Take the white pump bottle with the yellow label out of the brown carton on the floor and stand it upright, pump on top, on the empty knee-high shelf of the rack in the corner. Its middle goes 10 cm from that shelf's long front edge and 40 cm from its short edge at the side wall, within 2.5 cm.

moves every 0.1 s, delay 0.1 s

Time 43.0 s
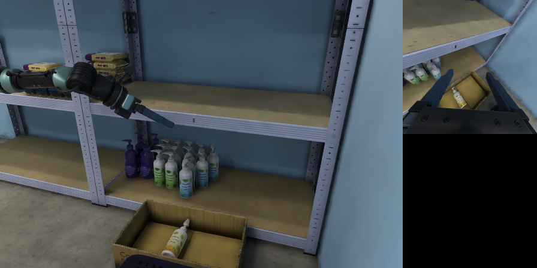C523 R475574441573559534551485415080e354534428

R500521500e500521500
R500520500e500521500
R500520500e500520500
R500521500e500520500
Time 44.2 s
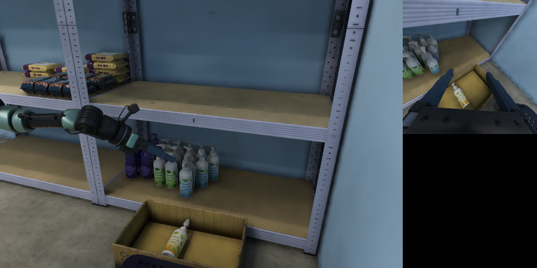C523 R475601441573559534551485415080e354561428

R500520500e500520500
R500521500e500520500
R500520500e499520500
R500519500e499520500
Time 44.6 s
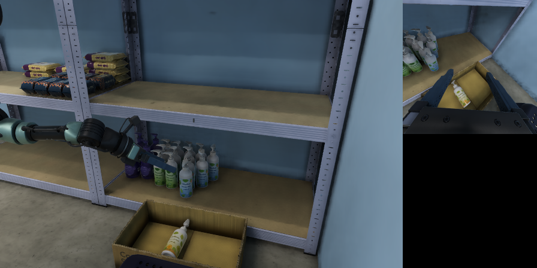C523 R475610441573559534551485415080e354570428

R500520500e500520500
R500520500e500520500
R500520500e500520500
R500520500e500520500
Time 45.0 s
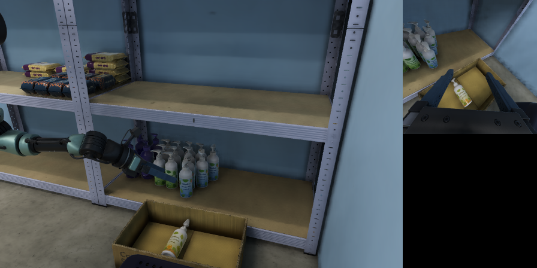C523 R475619441573559534551485415080e354579428

R500518500e499520500
R500515500e499520500
R500512500e499517501
R500509500e500512501
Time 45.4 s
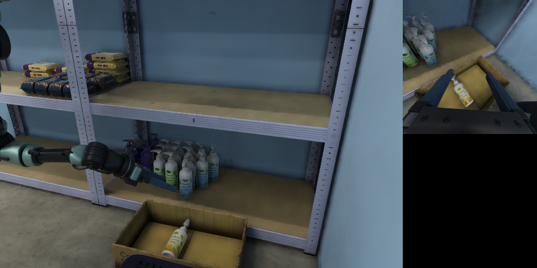C523 R475627441573559534551485415080e353587428

R500506499e500506500
hold
hold
hold
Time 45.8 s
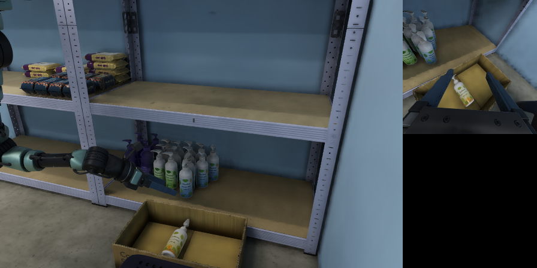C523 R475629441573559534551486415080e353591428

hold
R501508501497498502500
R501517502494496504500
R500523503490494507500
R499526502488492509500
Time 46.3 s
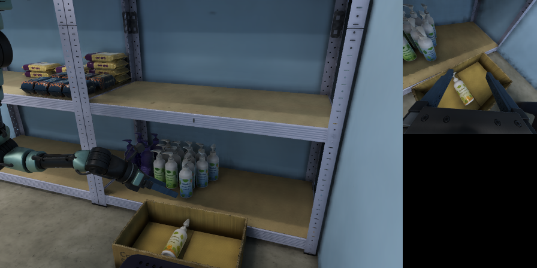C523 R475633441571562533554483417080e355591427

R499525502487491509500
R499524501487491509500
R499523500487492509500
R499522501487492509500
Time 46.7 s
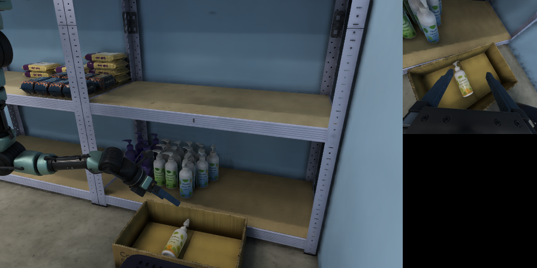C523 R475644442557577528566476429080e363593424

R499521500487491510500
R499521499487491510500
R499521499487492509500
R499521499487492509500
